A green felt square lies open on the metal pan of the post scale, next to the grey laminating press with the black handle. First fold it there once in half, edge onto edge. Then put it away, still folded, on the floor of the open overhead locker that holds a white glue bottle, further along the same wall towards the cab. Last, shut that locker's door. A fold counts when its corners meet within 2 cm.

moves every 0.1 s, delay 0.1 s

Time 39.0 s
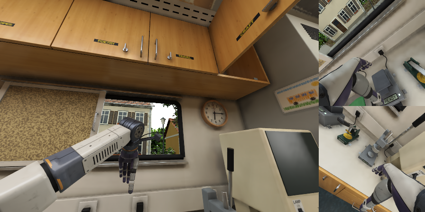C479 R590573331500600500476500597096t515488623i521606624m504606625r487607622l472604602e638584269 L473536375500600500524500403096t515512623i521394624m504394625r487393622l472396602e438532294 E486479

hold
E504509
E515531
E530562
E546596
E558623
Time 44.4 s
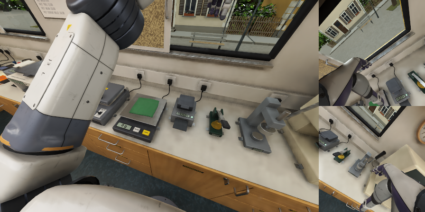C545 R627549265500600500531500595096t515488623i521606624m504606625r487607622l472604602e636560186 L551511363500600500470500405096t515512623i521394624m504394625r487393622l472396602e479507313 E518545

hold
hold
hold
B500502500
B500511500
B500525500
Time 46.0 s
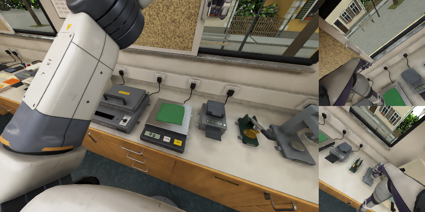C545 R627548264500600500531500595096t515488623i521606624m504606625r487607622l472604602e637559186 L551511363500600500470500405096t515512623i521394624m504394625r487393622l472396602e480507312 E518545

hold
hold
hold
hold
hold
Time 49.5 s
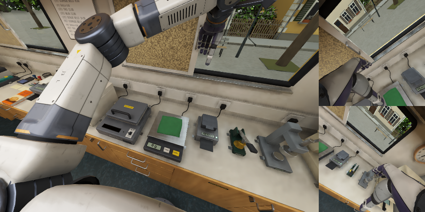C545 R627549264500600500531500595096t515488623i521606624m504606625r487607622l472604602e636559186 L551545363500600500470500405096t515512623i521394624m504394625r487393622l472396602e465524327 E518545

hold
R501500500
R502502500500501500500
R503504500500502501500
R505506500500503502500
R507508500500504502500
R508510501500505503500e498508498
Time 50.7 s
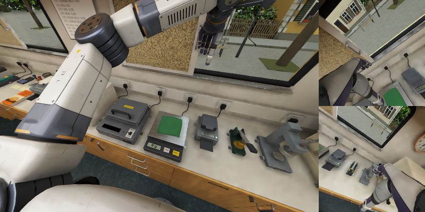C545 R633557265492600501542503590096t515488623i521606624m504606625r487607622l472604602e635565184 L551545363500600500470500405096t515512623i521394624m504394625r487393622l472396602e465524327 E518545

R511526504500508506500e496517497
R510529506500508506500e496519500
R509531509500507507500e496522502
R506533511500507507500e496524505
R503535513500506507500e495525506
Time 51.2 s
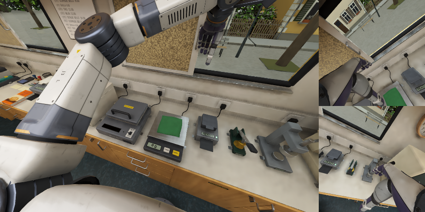C545 R639573269480598503554509583096t515488623i521606624m504606625r487607622l472604602e632578184 L551545363500600500470500405096t515512623i521394624m504394625r487393622l472396602e465523327 E518545

R500538516500505507500e495527508
R496538520500504507500e495527512
R492539524500504507500e495528515
R487538527501503507500e494528518
R482537530501501507500e494527521
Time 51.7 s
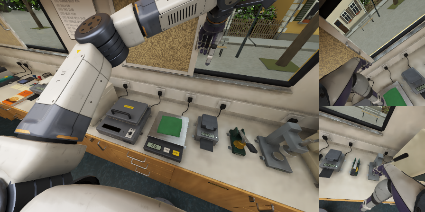C545 R637590278469595505559516579096t515488623i521606624m504606625r487607622l472604602e630589189 L551545363500600500470500405096t515512623i521394624m504394625r487393622l472396602e465524327 E518545

R477535533501499506500e494526524
R472533536500498505500e494524528
R467529538500497504500e494522530
R463526539501496504500e494520532
R459523539502495503500e493518533
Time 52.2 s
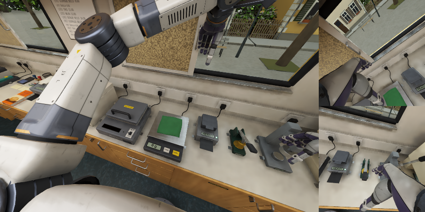C545 R624608295459591504556522580096t515488623i521606624m504606625r487607622l472604602e627602202 L551545363500600500470500405096t515512623i521394624m504394625r487393622l472396602e465524327 E518545

R455520540502494502500e493516535
R452515538502493500500e493512537
R451512536502493499500e493509537
R450509534503492499500e492506536
R450506531503492498500e493503535
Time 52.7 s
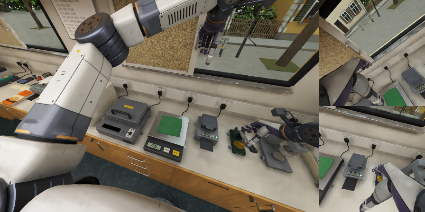C545 R600617315457590501546521586096t515488623i521606624m504606625r487607622l472604602e624609221 L551545363500600500470500405096t515512623i521394624m504394625r487393622l472396602e465523327 E518545

R450504528503491497500e493501535
R452502524503491497500e493498533
R453501521504491496500e493497531
R455500518504492496500e493495530
R458500515504492495500e494494528 L500500500
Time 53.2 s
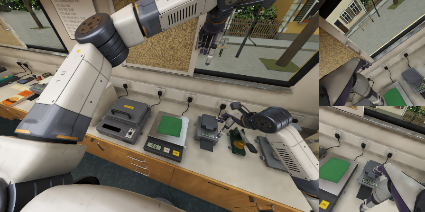C545 R575620329462592500532514594096t515488623i521606624m504606625r487607622l472604602e620609239 L551545363500600500470500405096t515512623i521394624m504394625r487393622l472396602e465524327 E518545

R463500512504493495500e494493526
R466500510504493495500e494493523
R470499508503493496500e494492521
R474499506503494496500e495492518
R478500505503495497500e496493515
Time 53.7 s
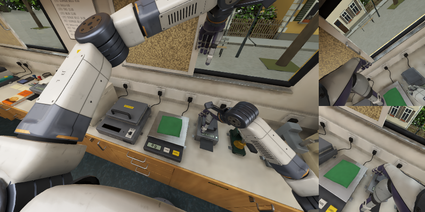C545 R556619335470595501520505598096t515488623i521606624m504606625r487607622l472604602e617605252 L551545363500600500470500405096t515512623i521394624m504394625r487393622l472396602e465524327 E518545

R482500503502496497500e497494512
R486500502502497497500e497495510
R489500501502498498500e497496508
R493500501501498499500e499497505
R497500501
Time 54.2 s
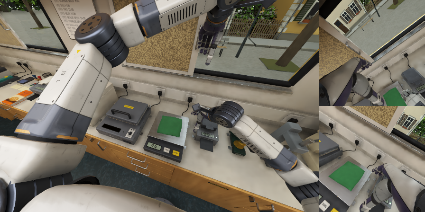C545 R547620336476597503514500599096t515488623i521606624m504606625r487607622l472604602e615602259 L551545363500600500470500405096t515512623i521394624m504394625r487393622l472396602e465524327 E518545

hold
hold
R499503501t500504501i500496501m500495500r500495500l500497502 L490510501500501499500t500496501i500504501m500505500r500505500l500503502
R497506503t500512501i500488501m500488500r500488500l500491505 L479520501499502498500t500489501i500512501m500512500r500512500l500509505
R495508506i500486501m500488500r500488500 L466531503498502496500t500489501i500514501m500512500r500512500
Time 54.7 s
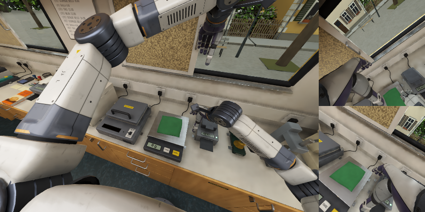C545 R546620337476597503513500599096t515491624i521602625m504603625r488603622l472603603e614602260 L548548364501600500469500405096t515509624i521398625m504397625r488397622l472397603e459526329 E518545

R494510508500499499500t500512500i500489500m500488500r500488500l501491504 L459537504498502495500t500488500i500511500m500512500r500512500l501509504
R494512509t500512500i500489500m500488500r500488500l501490503 L455540504498503495500t500488500i500511500m500512500r500512500l501510503e444528508
R495513509t500513500i500489500m500488500r500488500l500490502 L457539503498504496500t500488500i500511500m500512500r500512500l500510502e446528503
R496513509t500512500i500489500m500488500r500488500l500488501 L458540502498503496500t500488500i500511500m500512500r500512500l500512501e445528498
R495514509500499499500t500504500i500499500m500499500r500495500l500495500 L459542502497503496500t500497500i500501500m500501500r500505500l500505500
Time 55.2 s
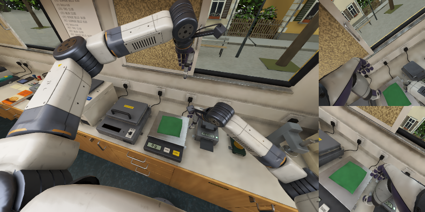C545 R544625340477597503512500599060t515509624i521583626m504584625r488584622l473587609e612604261 L530565364508600497465500406060t515491624i521417626m504416625r488415622l473413609e437538332 E518545

R495514509t500508499i500497499m500499499r500496500l500496500 L460543502497503496500t500492499i500503499m500501499r500504500l500504500
R494513509t500499500i500499500m500499500l500498500 L462545503498504495500t500497500i500503500m500503500l500502500
R494513509t500503500i500495500m500496500 L466547502498504495500t500501500i500501500m500501500
R494514509500499500500t500500501i500498500m500496500 L470548501498503495500t500496500i500504500m500503500
R495514509t500505500i500498500m500499500 L478547500t500501500i500501500m499500500e474521486
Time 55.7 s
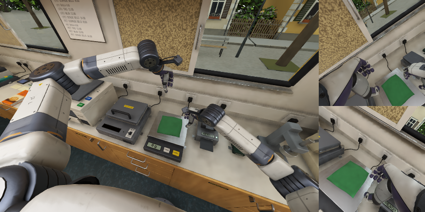C545 R541632345478597502511500599047t515516624i521577625m504579625r488577622l473579609e608606263 L510588365516598493459500409046t515483624i521423625m504422625r488423622l472421609e412554327 E518545

R495514509t499500500i500501500m500499500 L484546500500499500500t500494500i500503500m500502500e483516490
R495514509500500499500t500499500 L490545500500497502500t500501500i500499500e493516495
R495514509500499499500 L494546499501496503500e499518498
R495513510 L499546499501496503500e504517501
R495513509 L503546499501497502500e507519502
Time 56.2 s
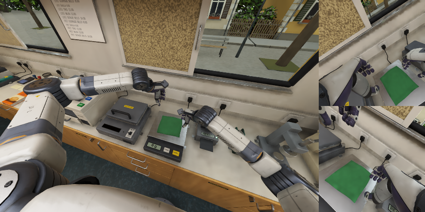C545 R538640350478598502510500600044t515518625i521577625m504576625r488577622l473579609e603608265 L502612365516598493461500408043t515482624i521424625m504423625r488423622l472421609e404564322 E518545

R495514509 L506546498501497502500e510520503
R495513509500499499500 L506545498501496503500e514520504
R494512508 L508546497501496503500e515521504
R495510508 L507545498501497502500e516522503
R497509506 L507540498501497502500e515521502
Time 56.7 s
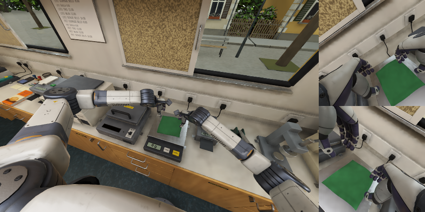C545 R535647355479598501508501600044t515518625i521577625m504576625r488577622l473579609e599610268 L505636364512599495467499406044t515483624i521424625m504424625r488423622l472421609e410574324 E518545

R497507505 L506534499e513518501
R499504502 L503519499501498501500
hold
hold
L500500500
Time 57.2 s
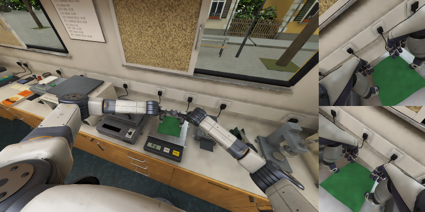C545 R534650357479598501508500600044t515518625i521577625m504576625r488577622l473579609e597611268 L507650364510599497470500405044t515483624i521424625m504424625r488423622l472421609e415581324 E518545

hold
R500506502501500500500 L500507501501500499500
R500518503503499500500 L500518502503500499500
R499525503504499499500 L500524502504500499500
R499523502504499499500 L500522502503499499500
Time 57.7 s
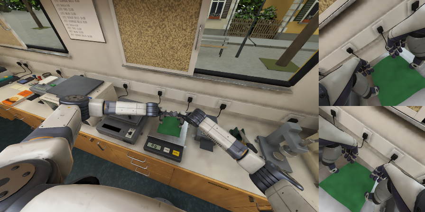C545 R534653357479598503508498600044t515518625i521577625m504576625r488577622l473579609e596612268 L507653364511599499470502405044t515483624i521424625m504424625r488423622l472421609e415583324 E518545

R500517502 L499517502502499499500
R500514501 L500514501
R500512500 L500513500
R500512500 L500511500e503503500
R500510500 L500509500
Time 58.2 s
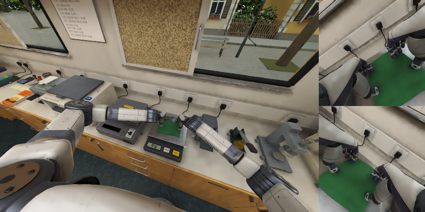C545 R534662358480598506507495600044t515518625i521577625m504576625r488577622l473579609e594616265 L507663365512599502471505404044t515483624i521424625m504424625r488423622l472421609e417589322 E518545

hold
hold
L500502500
R501503500
Rt500505500i500495500m500496501r500495500l500496500 Lt500495500i500505500m500505500r500505500l500504500
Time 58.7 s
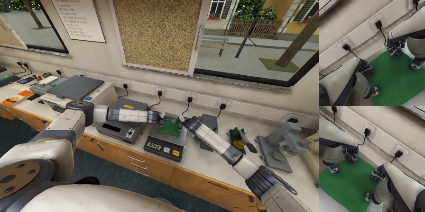C545 R534664359480598507507495600044t515518625i521577625m504576625r488577622l473579609e594616265 L507664365512599502471505404044t515483624i521424625m504424625r488423622l472421609e417589323 E518545

hold
Rt500505500i500495500m500495500r500495500l500496500 Li500505500m500505500r500505500l500504500
Rt500505500i500495500m500494500r500495500l500496500 Lt500496500i500505500m500505500r500505500l500504500
Ri500495500r500495500l500496500 Li500505500m500505500r500505500l500504500
Rt499505500i500495500m500495500r500495500l500496500 Lt500496500i500505500m500505500r500505500l500505500
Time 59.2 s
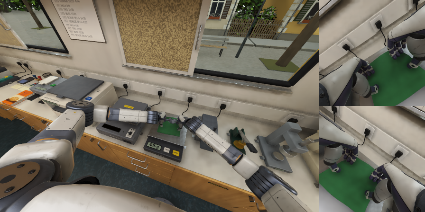C545 R534664359480598507507495600033t516523625i521570625m504570625r488571622l473574609e594616265 L507664365512599502471505404033t515478624i521430625m504430625r488429622l472426609e417589323 E518545

Rt499505500i500495500m500495500r500495500l500496500 Lt500496500i500505500m500505500r500505500l500505500
Rt499505500i500495500m500495500r500495500l500495500 Lt500496500i500505500m500505500r500505500l500505500
Rt500505500i500495500m500495500r500495500l500495500 Lt500496500i500505500m500505500r500505500l500506500
Rt500505500i500495500m500496500r500495500l500495500 Lt500496500i500505500m500505500r500505500l500506500
Rt500505500i500495500m500496500r500495500l500495500 Lt500496500i500505500m500505500r500505500l500506500
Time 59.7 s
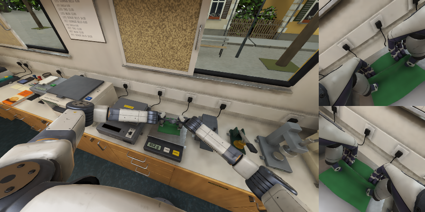C545 R534664359480598507507494600017t515530625i521562625m504562625r488563622l473567609e594616265 L507664365512599502471505404020t515473624i521438625m504438625r488438622l472434609e417589323 E518545

Rt500505500i500494500m500496501r500495500l500495500 Lt500496500i500505500m500505500r500505500l500506500
Rt499505500i500494500m500496501r500495500l500495500 Lt500496500i500506500m500505500r500505500l500506500
Rt499505500i500494500m500496501r500495500l500494500 Lt500495500i500506500m500505500r500505500l501506500
Rt500506499i500493499m500495500r500495500l500494500 Lt499495500i500506499m500505500r500506500l501506500
Rt500508499i500492498m500495500r500495500l500494500 Lt499495500i500506499m500505500r500506500l500506500
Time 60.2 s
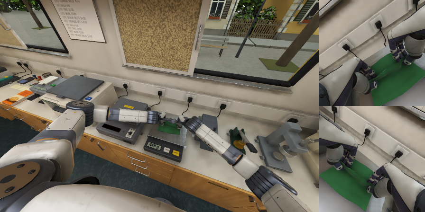C545 R534663359480598507507494600005t515535625i521555626m504555625r488555622l473558610e594616265 L507664365512599502471505404007t516467624i521446626m504445625r488446622l472444610e417589323 E518545

Rt500504499m500495500r500495500l500494500 Lt500494500i500506499m500505500r500506500l500505500
Ri500497499m500497500r500495500l500494500 Lt500496499m500505499
Rt500512497i499494498m500498499 Lt500492498m500502499
Rt500518495i499491497m500497498 Lt500486496i499508497m500503498
Rt501522493i498489496m500496498 Lt501481494i498511496m500505497
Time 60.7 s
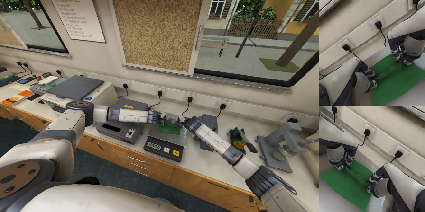C545 R534663359480598507507494600003t516535626i522553626m504552626r488548622l472549610e594616265 L507664365512599502471506404003t516467625i522449626m504449626r488453622l472451610e417589323 E518545

Lt501481494
Ri499488496
hold
hold
Rm500495498
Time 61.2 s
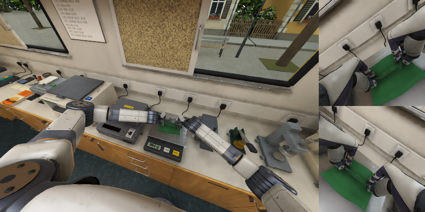C545 R533663359480598507507494600002t516536626i522552626m504552626r488548622l473549610e594616265 L507664365512599502471506405001t515465625i520449626m504449625r488453622l472451610e417589323 E518545

R502499501501500500500 L498498502501500500500
R502491503502500500500e505496501 L499489504503500500500
R503482505504501500500e507494502 L500481506504500499500
R503476507505501500500 L501476507505500499500
R503477508506500500500 L501477508506500498500
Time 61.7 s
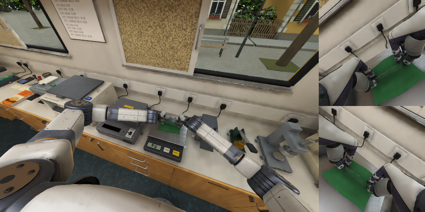C545 R534658360480597511507490599002t516536626i522552626m504553626r488547622l473549610e596614265 L507658367513599506471510405001t515465625i520449626m504450625r488453622l472451610e415587322 E518545

R503479510508500499500 L502479510507500498500
R504481513511500499500t501521493 L503482514510500497500
R505482518513500499500m501494497 L504482518513500496500e500499500
R506484519514500499500 L505484519514500496500
R505486517513500499500 L505486518512500496500
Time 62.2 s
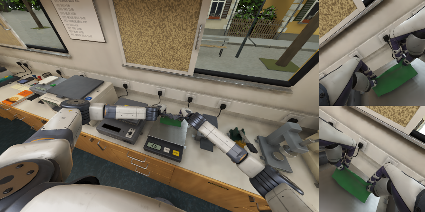C545 R536649366481595526507475597001t516536626i522552626m504553626r488547622l473549610e596614265 L509649373517596521471525407001t515465625i520449626m504450625r488453622l472451610e415587322 E518545

R504492511509500499500 L503492511508500497500
R502496506 L501495505
hold
hold
L500501500
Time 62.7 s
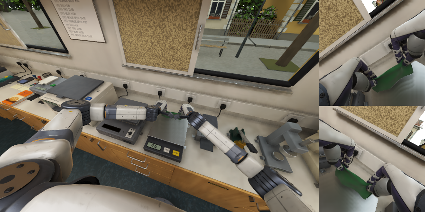C545 R537644372482591538507463593001t516536626i522552626m504553626r488547622l473549610e596615265 L510644379521592532473537411001t515465625i520449626m504449626r488453622l472451610e415588322 E518545

hold
hold
hold
hold
hold
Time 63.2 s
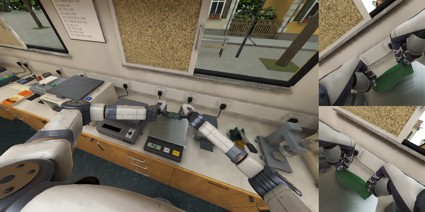C545 R537645372482591538507463593001t516536626i522552626m504553626r488547622l473549610e596615265 L510645379521592532473537411001t515465625i520449626m504449626r488453622l472451610e415588322 E518545

R499510495503500500500 L499510495503500499500
R497520489505500500500 L497519490505500499500
R496523481505500499500 L495522482505500498500
R495516477505500499500 L494517477505500498500
R493512473504500500500e501515475 L493513473504500499500e491511489
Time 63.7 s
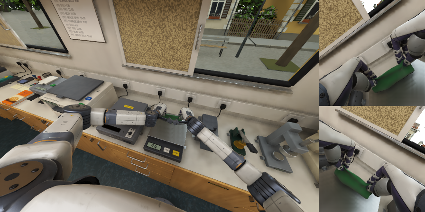C545 R536651367483589543506457590001t516536626i522552626m504553626r488547622l473549610e594622256 L509651374523590538473543414001t515465625i520448626m504449626r488453622l472451610e413595317 E518545

R493509472503500500500e502512477 L492508473503500499500e491507491
R493507473502500500500 L492507474e491506491
R493507475502500500500 L493508474501500500500e492507491
R494508477 L494508476e494507492
R495509478 L494509478e495507492
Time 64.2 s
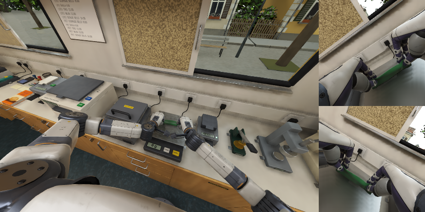C545 R533655355483586547506453588001t516536626i522552626m504553626r488547622l473549610e595627247 L506655362524588541474547415001t515465625i520448626m504449626r488453622l472451610e409597314 E518545

R495510480 L495510480e496506493
R495510482499500500500 L495510482e497505494
R496510483498500500500 L496510483499500500500
R496508485 L496509485
R498505490 L497505491499500500500
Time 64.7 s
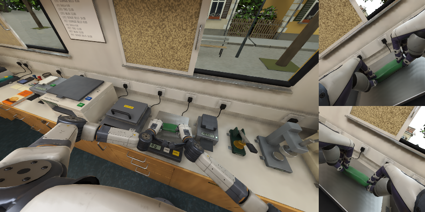C545 R530660344483587547507454588001t516536626i522552626m504553626r488547622l473549610e594630239 L503660351524588541474546415001t515465625i520448626m504449626r488453622l472451610e407601310 E518545

R499502497
hold
hold
hold
Rt500518494i498490497m500496498r499502500l499502500 Lt501484495i500509497m501503498r500498500l500498500
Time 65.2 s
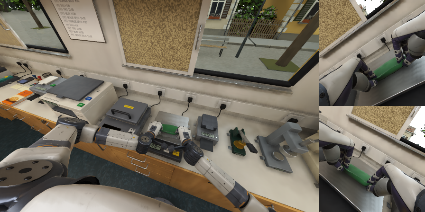C545 R530661342483587546506454589001t516536626i522552626m504553626r488547622l473549610e594631237 L503661349524588540474546415001t515465625i520448626m504449626r488453622l472451610e406601309 E518545

Rt500507497i499502500m500503499r499508500l498508501 Lt500494497i501498500m500495499r500492500l498492501
Rt499495498i499510500m500511499r500515500l499515500 Lt500504499i501489500m500488500r499483500l499484500
Rt499491498i499514499m500512499r500518501l500516500 Lt499508500i500486500m500488500r500486500l500484500
Rt499490499i499513498m500510500r500511500 Lt500510500i500489498m500489500r501492499l501489499
Rt500494500i500508499r500505499l501506499 Lt500506500i500493499m500495500r500494500l501495499
